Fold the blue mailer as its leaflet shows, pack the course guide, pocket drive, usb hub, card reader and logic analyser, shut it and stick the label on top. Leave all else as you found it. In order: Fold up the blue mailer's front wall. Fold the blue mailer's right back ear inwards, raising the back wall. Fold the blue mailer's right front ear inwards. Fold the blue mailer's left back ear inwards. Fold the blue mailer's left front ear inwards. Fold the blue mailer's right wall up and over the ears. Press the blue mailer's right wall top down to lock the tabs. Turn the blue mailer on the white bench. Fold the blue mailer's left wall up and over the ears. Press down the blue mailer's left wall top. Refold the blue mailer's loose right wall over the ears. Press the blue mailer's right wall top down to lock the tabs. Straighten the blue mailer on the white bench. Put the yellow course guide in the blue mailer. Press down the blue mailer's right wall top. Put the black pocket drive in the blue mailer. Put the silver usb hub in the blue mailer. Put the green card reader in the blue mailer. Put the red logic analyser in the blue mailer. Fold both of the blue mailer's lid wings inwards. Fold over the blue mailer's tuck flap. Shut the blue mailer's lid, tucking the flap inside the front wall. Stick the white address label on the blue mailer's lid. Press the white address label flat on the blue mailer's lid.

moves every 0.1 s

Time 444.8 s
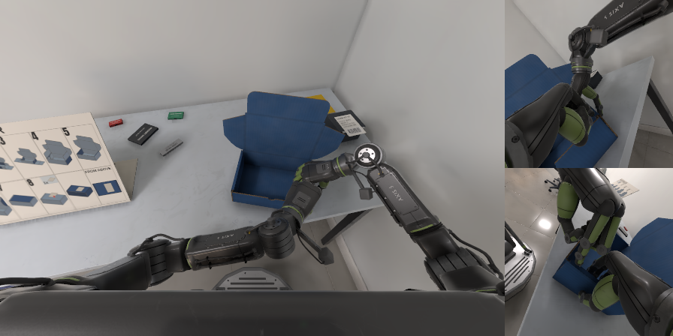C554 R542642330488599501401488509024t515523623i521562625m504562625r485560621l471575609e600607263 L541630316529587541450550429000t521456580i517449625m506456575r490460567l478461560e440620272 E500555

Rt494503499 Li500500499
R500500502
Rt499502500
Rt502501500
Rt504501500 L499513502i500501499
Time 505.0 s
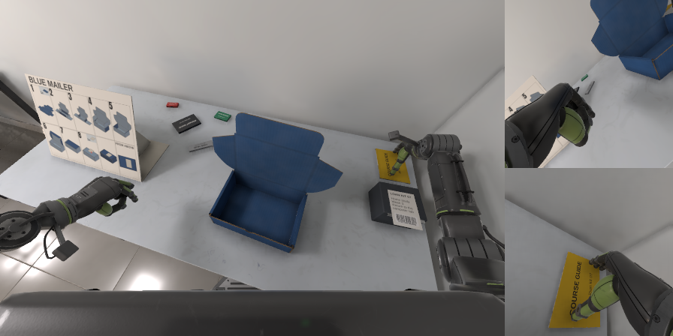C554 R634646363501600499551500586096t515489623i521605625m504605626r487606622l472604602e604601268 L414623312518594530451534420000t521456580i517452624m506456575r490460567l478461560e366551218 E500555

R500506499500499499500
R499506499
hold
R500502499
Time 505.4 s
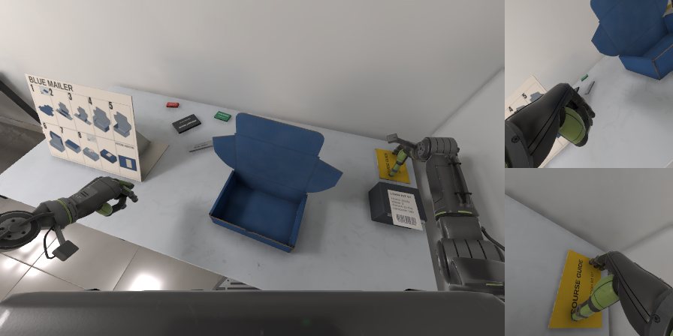C554 R634648362502600500550499587096t515489623i521605625m504606625r487606622l472604602e604602267 L414623312518594530451535420000t521456580i517452624m506456575r490460567l478461560e367551218 E500555

hold
hold
R493501501499496501500
R486501503499491501500
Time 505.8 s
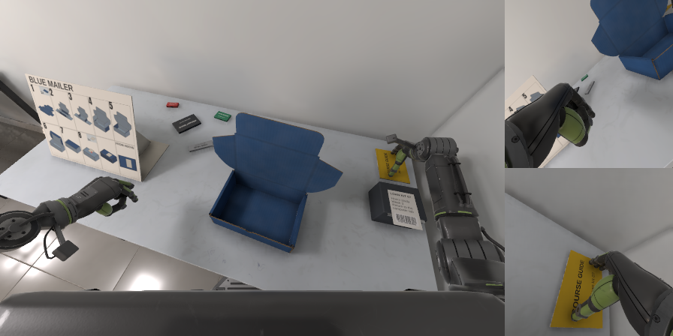C554 R632648363502600500546499589096t515489623i521605625m503606625r487606622l472604602e603602267 L414623312518594530451534420000t521456580i517452624m506456575r490460567l478461560e366551218 E500555

R483500504499488501500
R484500504499489500500
R489500503500493500500m501498500
R495500501500497501500
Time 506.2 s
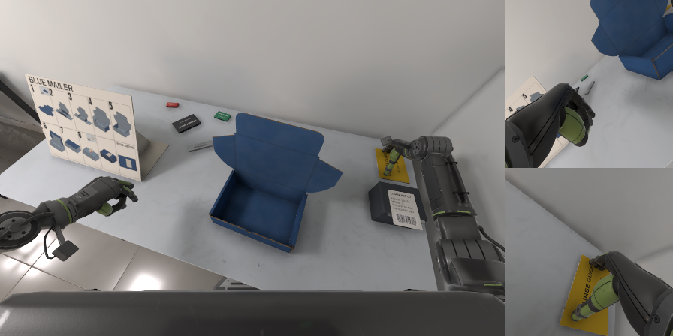C554 R627648365502600500535499594096t515489623i521605625m504606625r487606622l472604602e603602267 L414623312518594530451534420000t521456580i517452624m506456575r490460567l478461560e367551218 E500555

hold
hold
R500494499m501498501
R500488500
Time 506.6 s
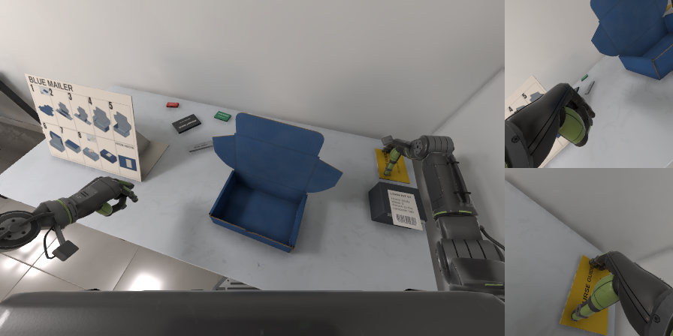C554 R627647364501600499535500594096t515489623i521604625m505604625r487606622l472604602e603602267 L414623312518594530451534420000t521456580i517452624m506456575r490460567l478461560e366551218 E500555

R500489500m500500501
Rm499501500
hold
hold
R502499500500507500500t500492496i500508496m500508496r500507496l500507495
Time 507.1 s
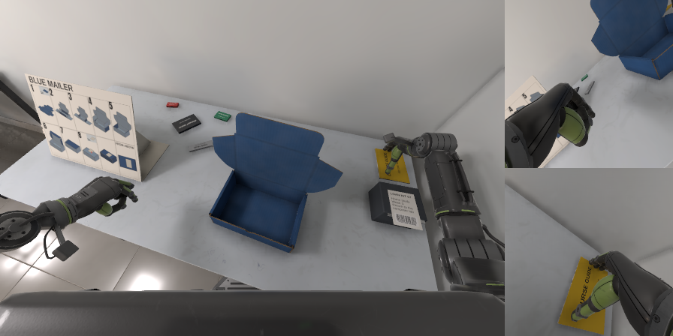C554 R626645364501600499535500594096t515489623i521605625m504605626r487606622l472604602e604601267 L414623312518594530451534420000t521456580i517452624m506456575r490460567l478461560e366551218 E500555

R503499500500514500500i500508496
R503499499500518500500i500508496
R502499499500518500500i500507496e494502505
R502499499500517500500
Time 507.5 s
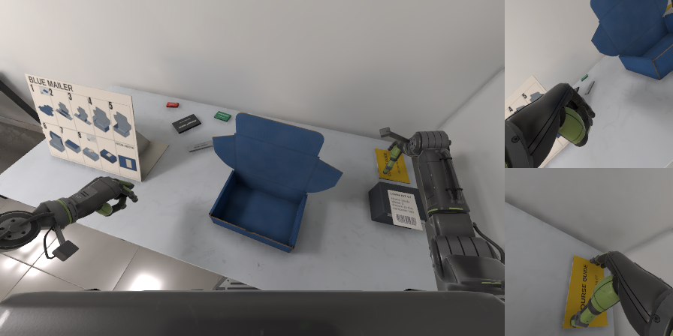C554 R628645364501600499556500583096t515481619i521610623m504613622r487613618l472611598e601603269 L414623312518594530451534420000t521456580i517452624m506456575r490460567l478461560e366551218 E500555

R502499499500517499500
R503499499500518499500
R503499499500518500500
R503499499500517500500
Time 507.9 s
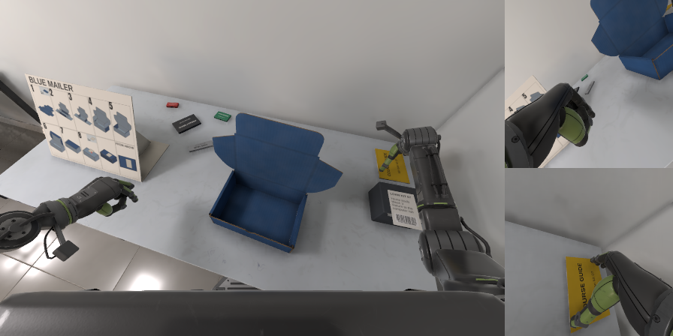C554 R629645364501600499575500566096t515481619i521611622m504613622r487613618l472611598e598604273 L414623312518594530451534420000t521456580i517452624m506456575r490460567l478461560e366551218 E500555

R503499499500517500500
R502499499500517500500
R503499499499518500500
R502500499499518500500
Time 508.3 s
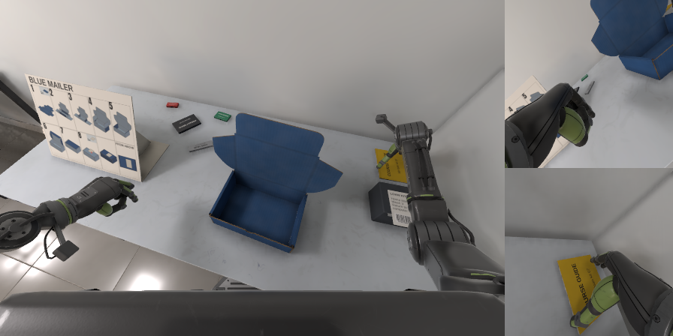C554 R630645364500600499590500544096t515481619i521611622m504613622r487613618l472611598e593603278 L414623312518594530451534420000t521456580i517452624m506456575r490460567l478461560e366551218 E500555

R502500499500517499500
R502500498500517499500
R503499498500518500500
R503499498500518500500
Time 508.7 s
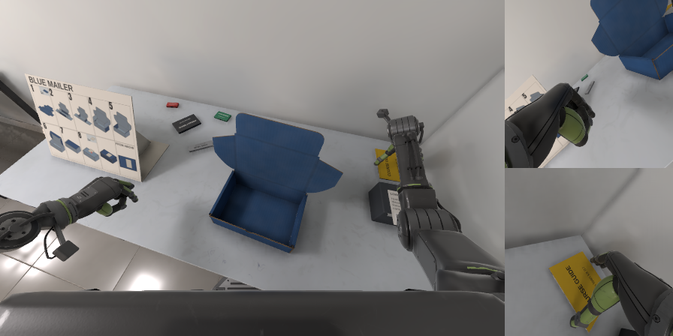C554 R631645364500600498598500519096t515481619i521611622m504613622r487613618l472611598e589601284 L414623312518594530451534420000t521456580i517452624m506456575r490460567l478461560e367551218 E500555

R503499498500517499500
R502499498500517499500
R502500498499518500500
R503500499499518500500
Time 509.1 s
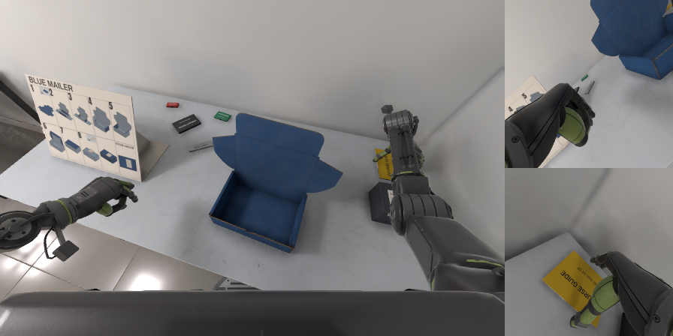C554 R632645363500600498600499493096t515481619i521611622m504613622r487613618l472611598e586597291 L414623312518594530451534420000t521456580i517452624m506456575r490460567l478461560e367551218 E500555

R502500499500516500500
R501503498500510500500
R500507498500504500500
R500508499
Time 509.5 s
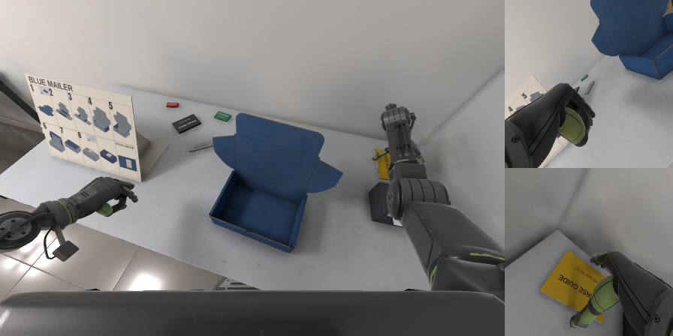C554 R632647363500600498597499477096t515481619i521611622m504613622r487613618l472611598e584592296 L414623311518594530451534420000t521456580i517452624m506456575r490460567l478461560e367551217 E500555

R500507500
R500504500
hold
hold
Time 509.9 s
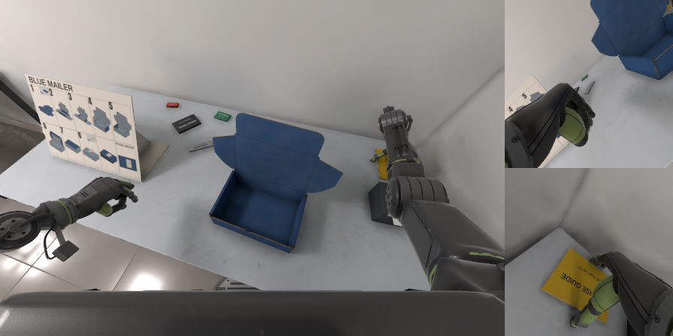C554 R632649363500600498597499477096t515481619i521611622m504613622r487613618l472611598e583592297 L414623311518594530451534420000t521456580i517452624m506456575r490460567l478461560e367551217 E500555

hold
Rt500506503i500493503m500495503r500496503l500495504
hold
Ri501497502m500494503r500495503
Rt500504502m500495501r500495502l500496503
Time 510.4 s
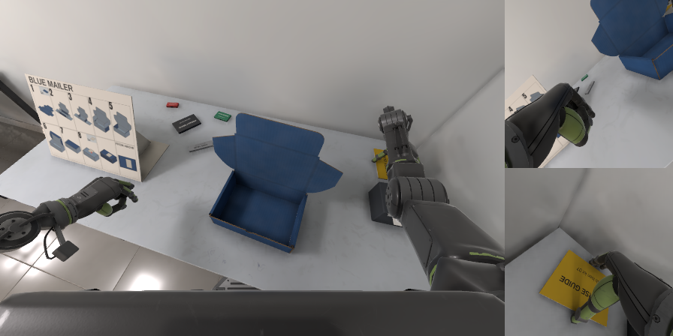C554 R632649363500600498597499477096t515486622i521605625m504609625r487609621l472606601e584592297 L414623312518594530451534420000t521456580i517452624m506456575r490460567l478461560e367551217 E500555

Ri500501500r500496501
Ri500498501m500498501
Rt500506502i500495502m500498501r500494500l500496502
hold
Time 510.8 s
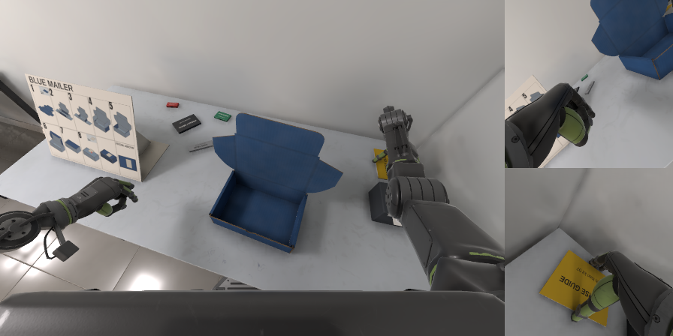C554 R632649363500600498597499477096t515488623i521604625m504606625r487603622l472602603e584592297 L414623312518594530451534420000t521456580i517452624m506456575r490460567l478461560e367551218 E500555

Rt500506501i500495501m500497500r500495500l500497502
Rt500507502i500494501m500496500r500497500l500498501
Rm500497500
Rt500509502i500493501m500496500r500496500l500497502
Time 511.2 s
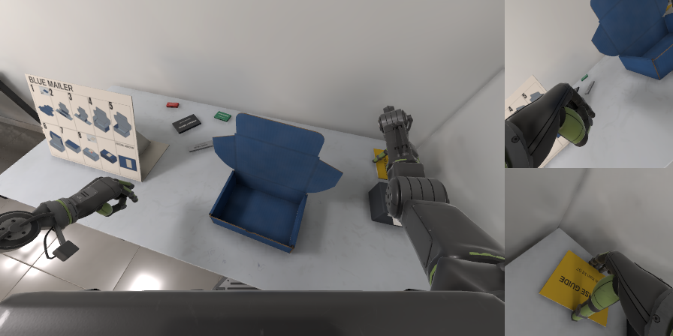C554 R632649363500600498597499477096t515489623i521603625m504604625r488598622l472598605e584592297 L414623312518594530451534420000t521456580i517452624m506456575r490460567l478461560e367551218 E500555

Rt501507502i500494501
Rt501505501m500497500
Ri500495501m500498500r500500499
R496500500500498500500t500504501i500496501r499500500
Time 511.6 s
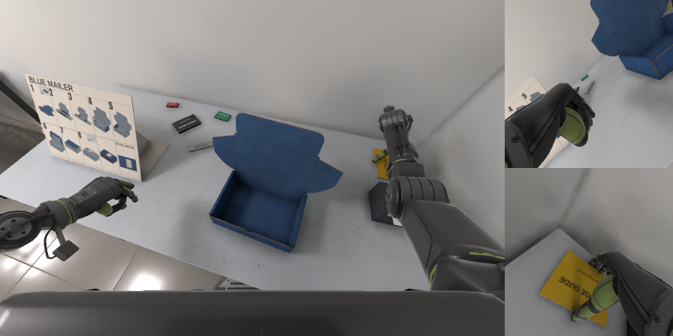C554 R632649363500600498597499477096t515488623i521602625m504603625r488596621l472594607e584592297 L414623312518594530451534420000t521456580i517452624m506456575r490460567l478461560e367551218 E500555

R489500502500494500500r500499500
R484500503500490500500
R483500503500489500500
R482499503500489500500i500497501m500499501
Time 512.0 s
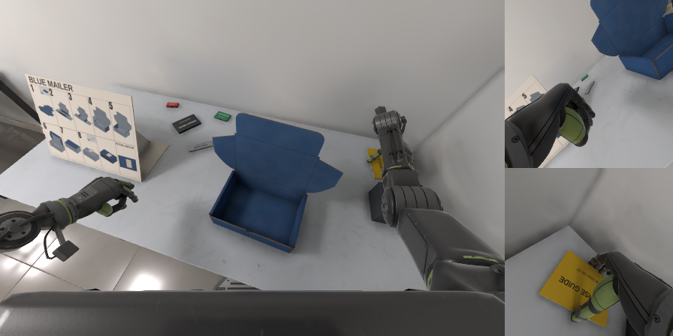C554 R626649365501600498599499489096t515487623i521602625m504603625r487595621l472594607e582597294 L414623312518594530451534420000t521456580i517452624m506456575r490460567l478461560e367551217 E500555

R482499504500489500500
R482500504500488500500t500504501m500499500
R481500504500487500500
R481499503500486501500
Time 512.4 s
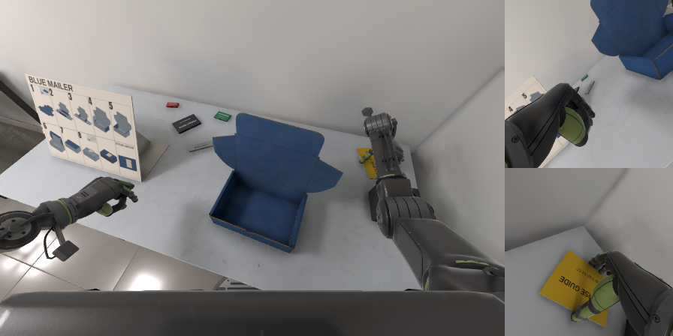C554 R618649366501600498600499506096t515488623i521602625m504603625r487595621l472594607e581602290 L414623312518594530451534420000t521456580i517452624m506456575r490460567l478461560e367551218 E500555

R481499502501485501500
R486499501501487500500
hold
hold
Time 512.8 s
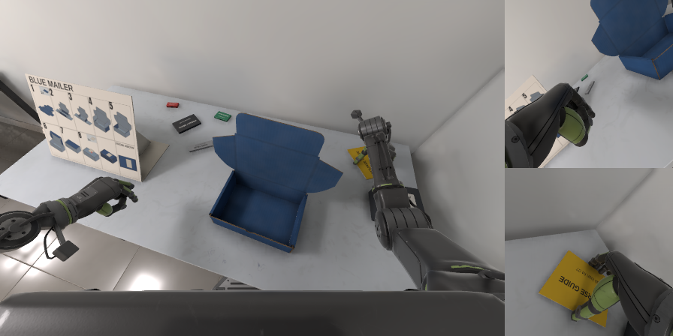C554 R612649367502600498597499523096t515489623i521602625m504603625r488595621l472594607e581606286 L414623312518594530451534420000t521456580i517452624m506456575r490460567l478461560e367551218 E500555

hold
R494498500500493500500e505502495
R486497500500486500500
R482498499500483500500
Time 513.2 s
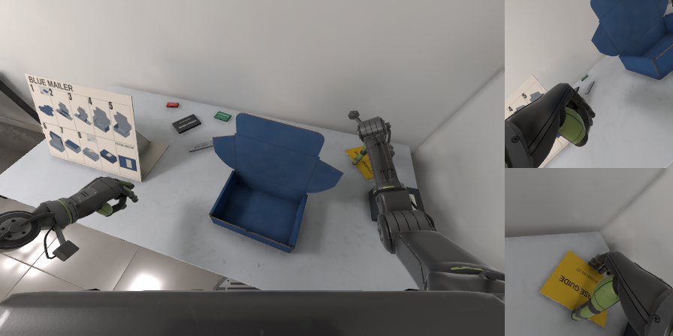C554 R610648368502600498594499533096t515491624i521600625m504602625r488595621l472594607e582607283 L414623312518594530451534420000t521456580i517452624m506456575r490460567l478461560e367551218 E500555

R482499499500482501500t500500501i500503499m500502500r500510500l500509496
R483499498500482501500
R483499497500482500500t500498500i500501500l500506497
R483500496500482500500l500503498
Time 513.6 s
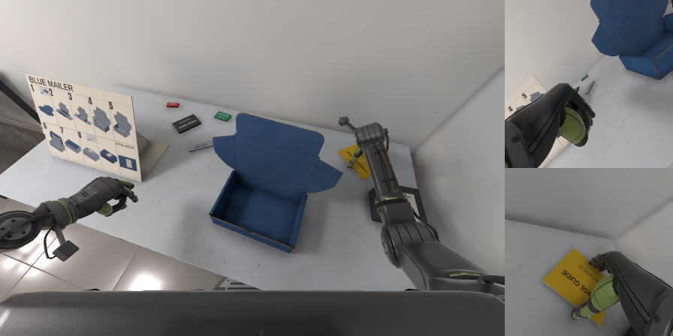C554 R602648367502600499583499556096t515490624i521603625m504604625r487604622l472601604e584610277 L414623312518594530451534420000t521456580i517452624m506456575r490460567l478461560e367551218 E500555

R484500495500482501500
R485499494500483501500
R486500493500485500500i500500501
R491500495501491500500
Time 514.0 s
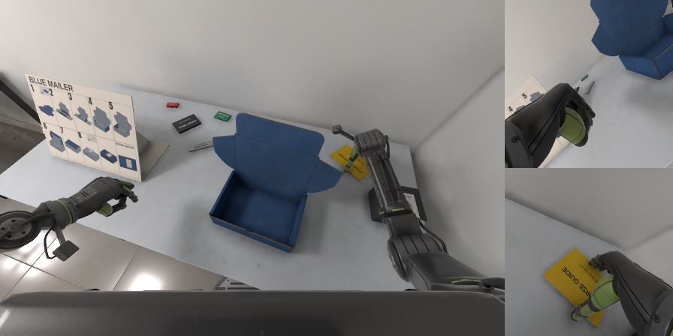C554 R595648365503600499566499575096t515489623i521602625m504604625r487605621l473600605e587612271 L414623312518594530451534420000t521456580i517452624m506456575r490460567l478461560e367551218 E500555

Ri500501500
R501499500500499501500
Ri500501499
hold
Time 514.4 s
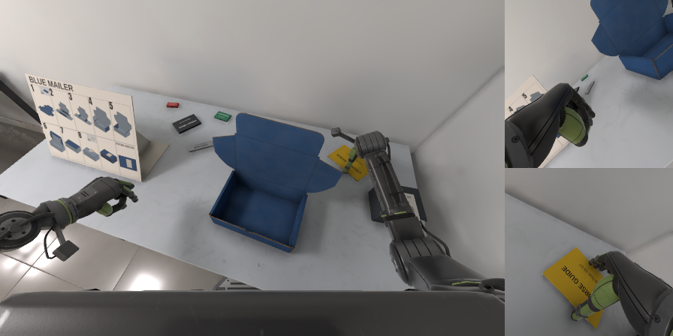C554 R594648365502600500563499578096t515489623i521603625m504604625r487605621l473600605e587612270 L414623312518594530451534420000t521456580i517452624m506456575r490460567l478461560e367551218 E500555

Ri500501500
Ri500498501
R497500497500497500500i500499500
R491500493500492500500i500501500
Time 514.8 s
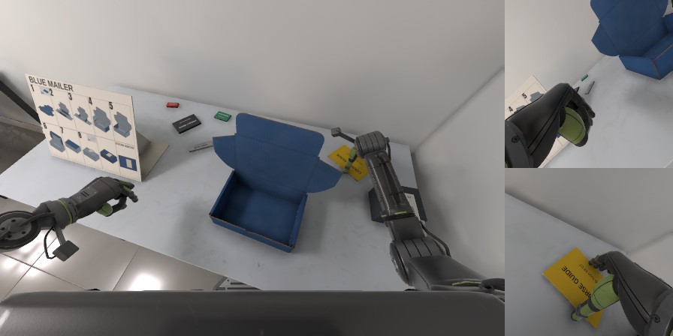C554 R594648365502600500562499578096t515489623i521602625m504604625r487605621l473600605e587612270 L414623312518594530451534420000t521456580i517452624m506456575r490460567l478461560e367551218 E500555

R487500489500488500500
R486501487500488500500i500501500
R487501486500489500500i500499500
R488500485500489501500m501499501
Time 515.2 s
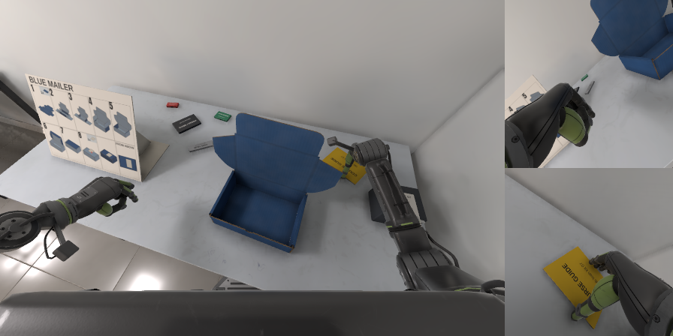C554 R588648360503600500548498588096t515489623i521605625m504605625r487605621l473600605e590613264 L414623312518594530451534420000t521456580i517452624m506456575r490460567l478461560e367551218 E500555

R489500483499490501500
R490500483499491501500
R490500483499492500500
R490500483500492500500
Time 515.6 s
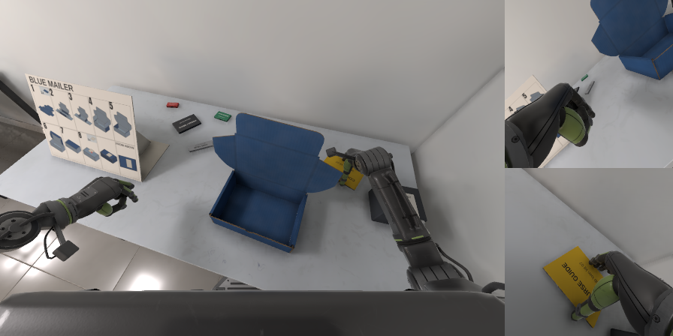C554 R583648353503600500535499594096t515489623i521604624m504606625r487605621l473600605e593614257 L414623312518594530451535420000t521456580i517452624m506456575r490460567l478461560e367551218 E500555

R492500486500494501500m500497500e509498488
R496500493
R499500498499499500500
Ri500499501
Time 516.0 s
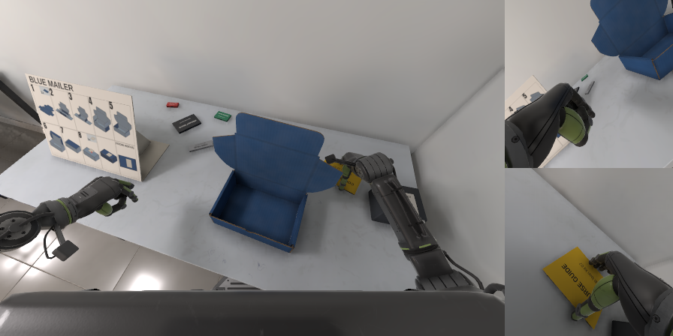C554 R581648350502600501530499595096t515489623i521604624m504604625r487605621l473600605e596613254 L414623312518594530451535420000t521456580i517452624m506456575r490460567l478461560e367551218 E500555

R501500500m500498501
R501499500t500495497i500506497m500505498r500506498l499508496
Ri500508496m500507498
R502498500m500508498
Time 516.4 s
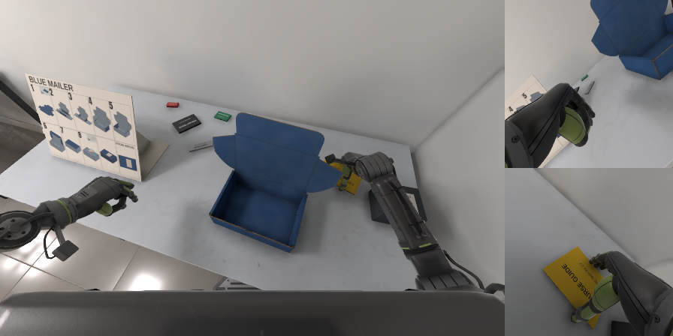C554 R581648349502600500530499595096t515486622i521608623m504608624r487609620l473604602e596613254 L414623312518594530451535420000t521456580i517452624m506456575r490460567l478461560e367551218 E500555

Rt500498499i500502499m500503499
hold
Rm500499500l500503498
hold
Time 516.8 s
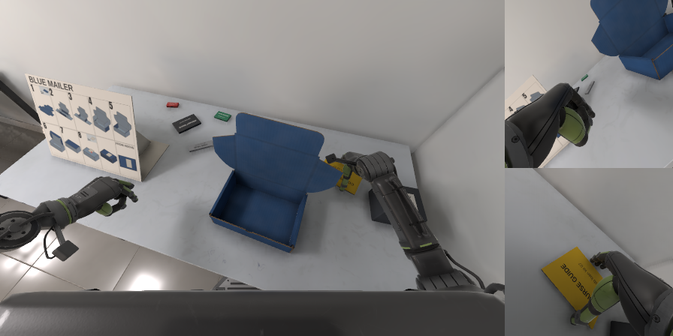C554 R581648350502600500530499595096t515484621i521610622m504611623r487610620l472606601e596613254 L414623312518594530451534420000t521456580i517452624m506456575r490460567l478461560e367551218 E500555

R500496499
R500489500l499501499
R501487500
hold
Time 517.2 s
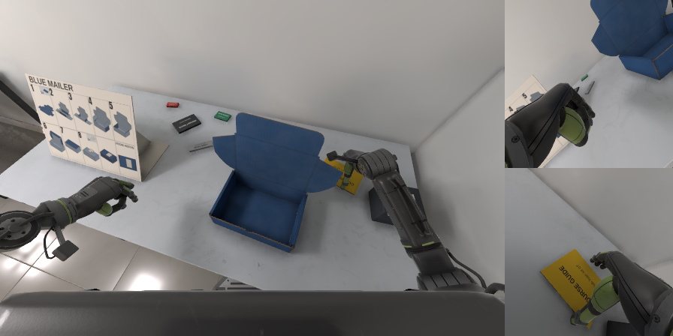C554 R581644350502600500530499595096t515484621i521610622m504611623r487610620l472606601e596612255 L414623312518594530451535420000t521456580i517452624m506456575r490460567l478461560e367551218 E500555

hold
Rl500502499
hold
R501499502500496501500t500509504i500490504m500488502r500489502l500490505
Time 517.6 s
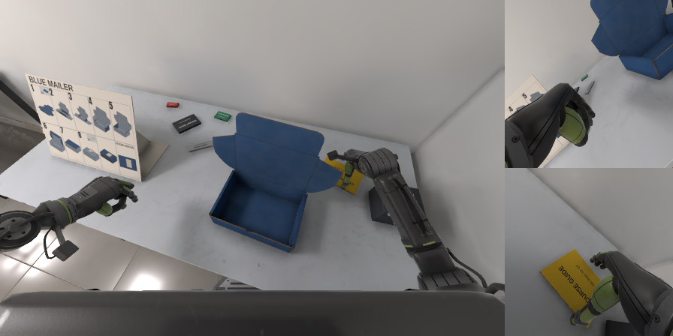C554 R581644350502600500529499596096t515484621i521610622m504610623r487610620l472607601e597612255 L414623312518594530451535420000t521456580i517452624m506456575r490460567l478461560e367551218 E500555

R503499505500489501500t500510504i500489504
R504498508500484500500t500510503i500490503m500490502r500490501l500492504
R504499508500482500500t500508501i500489501m500487501r500487500l500499501
R504499508500482500500t500504500i500488500m500488500r500487500l500493503
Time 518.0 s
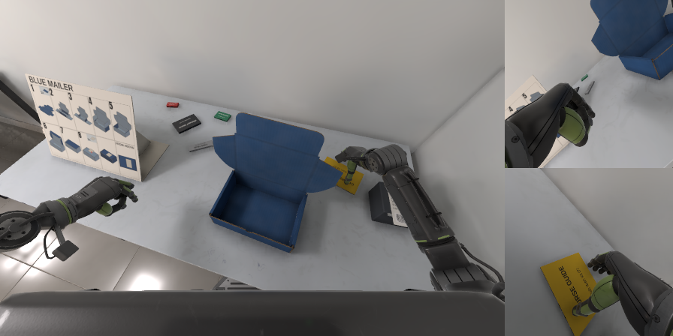C554 R582644353502600500506500600081t515497625i521594626m504592626r487592621l472597606e601608256 L414623312518594530451534420000t521456580i517452624m506456575r490460567l478461560e367551218 E500555

R503499507501482500500t500511500i500490500m500495500r500494500l500492503
R503499507501482500500i500497500m500496500r500497500l500496502
R503500507500482500500t500502500i500499500m500498500l500498501
R504499508500482501500t500511500i500492499m500493499
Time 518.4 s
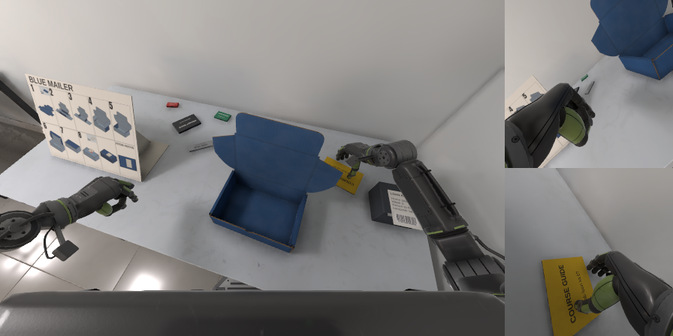C554 R583644356502600501479500598067t515505625i521587626m504587625r488587621l472590609e606604259 L414623312518594530451535420000t521456580i517452624m506456575r490460567l478461560e367551218 E500555

R504499508500482501500t500503500i500499500m500499500
R504499509500482500500t500516499i500494500m500496500
R504499509500482500500t500497499i500503500m500502500
R503500508500482500500
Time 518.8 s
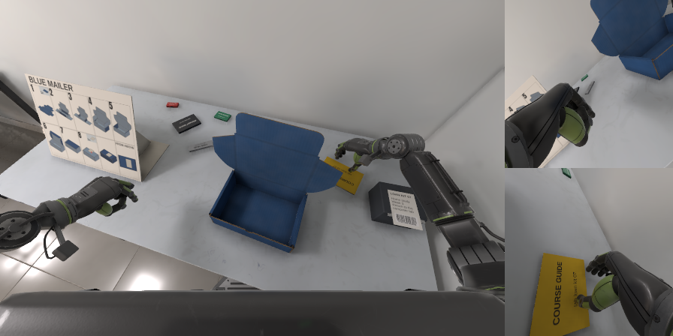C554 R585644360501600501454500589056t515513624i521584625m504585625r488587621l472589609e607599265 L414623312518594530451534420000t521456580i517452624m506456575r490460567l478461560e367551218 E500555

R503500508500482500500
R503500508500482500500
R503499509501482500500
R503499508500482500500
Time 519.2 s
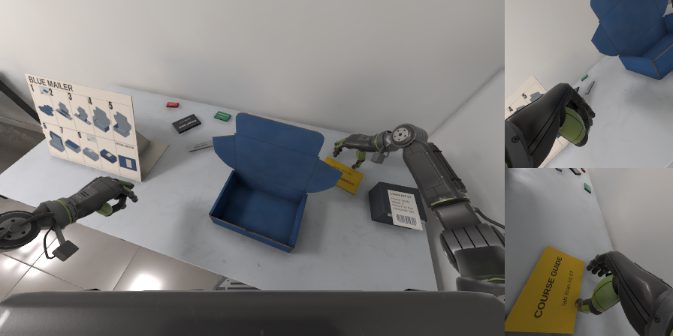C554 R586644364501600501432500573063t515508624i521586625m504586625r488587621l472589609e606597272 L414623312518594530451534420000t521456580i517452624m506456575r490460567l478461560e367551218 E500555

R503499508500482500500
R504499508500482500500
R503500508500482500500
R503499508500482500500
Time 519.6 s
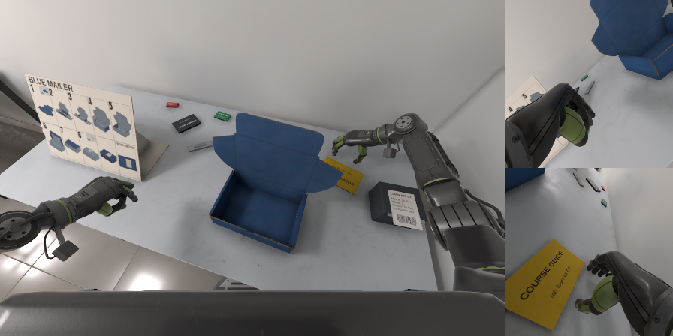C554 R587645368500600501415500553063t515508624i521586625m504586625r488587621l472589609e601593282 L414623312518594530451534420000t521456580i517452624m506456575r490460567l478461560e367551218 E500555

R502499508500482500500
R502501506500486500500
R501505502
R501508499
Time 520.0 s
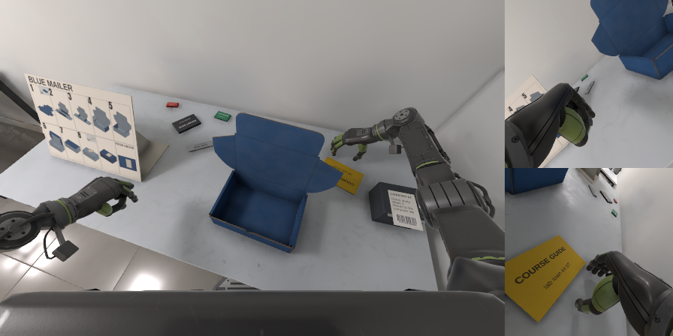C554 R588646370500600501408500538063t515508624i521586625m504586625r488587621l472589609e596588292 L414623311518594530451534420000t521456580i517452624m506456575r490460567l478461560e367551217 E500555

R501510498
R501507499
R500503499
hold
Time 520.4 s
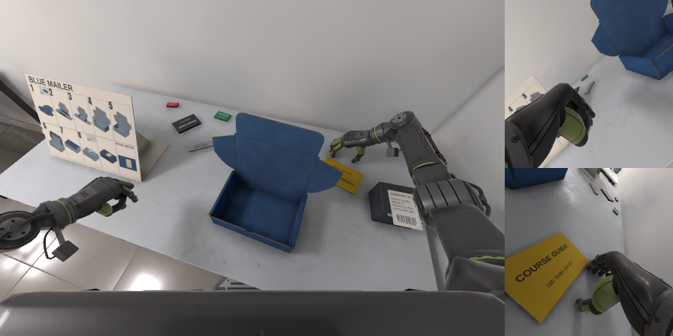C554 R588649370500600501408500539063t515508624i521586625m504586625r488587621l472589609e595588292 L414623312518594530451534420000t521456580i517452624m506456575r490460567l478461560e367551217 E500555

hold
hold
R499500493i500501500
R497499488
R496499485
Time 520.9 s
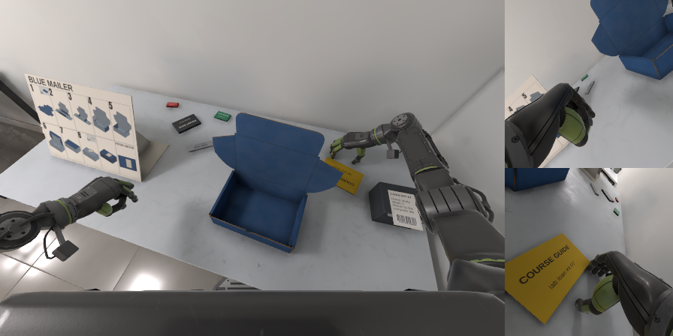C554 R587649368500600501408500539064t515508624i521587625m504586625r488587621l472589609e597591289 L414623312518594530451534420000t521456580i517452624m506456575r490460567l478461560e367551217 E500555

R495499485
R494499482
R494499478
R492499476
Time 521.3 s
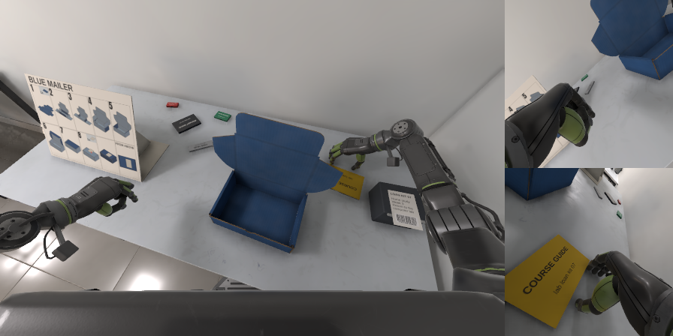C554 R584649360500600501408500539064t515508624i521587625m504586625r488587621l472589609e602595280 L414623312518594530451534420000t521456580i517452624m506456575r490460567l478461560e367551217 E500555

R492498476
R491498475
R491498475
R492499477
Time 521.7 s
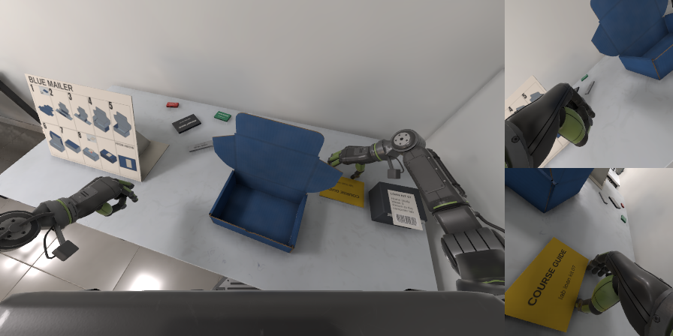C554 R581648350501600501408500539064t515507624i521587625m504586625r488587621l472589609e607598269 L414623312518594530451534420000t521456580i517452624m506456575r490460567l478461560e367551218 E500555

R493499479
R495500486
hold
hold
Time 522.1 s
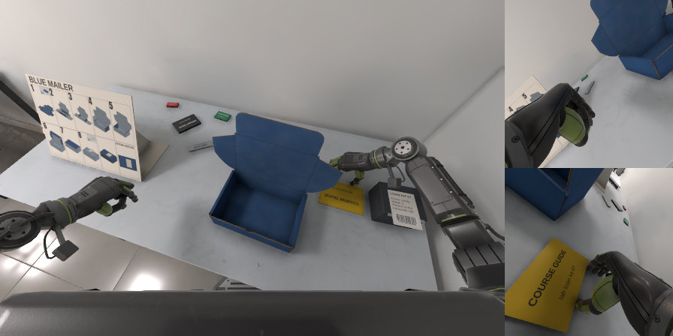C554 R578648345500600501408500539064t515508624i521587625m504586625r488587621l472589609e609598264 L414623312518594530451535420000t521456580i517452624m506456575r490460567l478461560e367551218 E500555

hold
hold
R500499499
R500498499
hold
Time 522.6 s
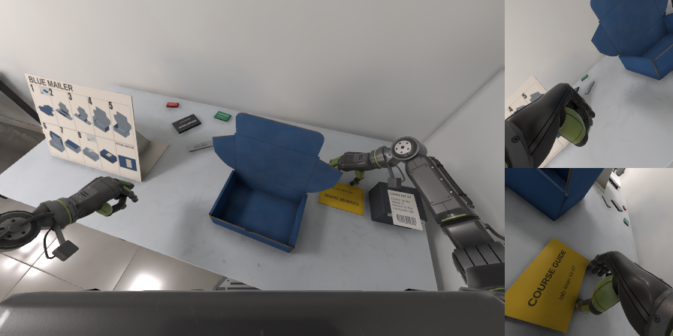C554 R578648345500600501408500539064t515507624i521587625m504586625r488587621l472589609e609598264 L414623312518594530451534420000t521456580i517452624m506456575r490460567l478461560e367551218 E500555

hold
hold
B497501500
B490504500
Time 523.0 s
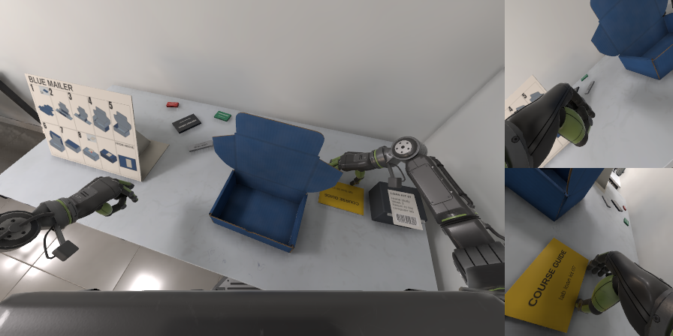C554 R578648344500600501408500539064t515507624i521587625m504586625r488587621l472589609e609598263 L414623311518594529451534420000t521456580i517452624m506456575r490460567l478461560e366551217 E500555

B479508500
Ri500499500 B467512500
B456516501
B448519501
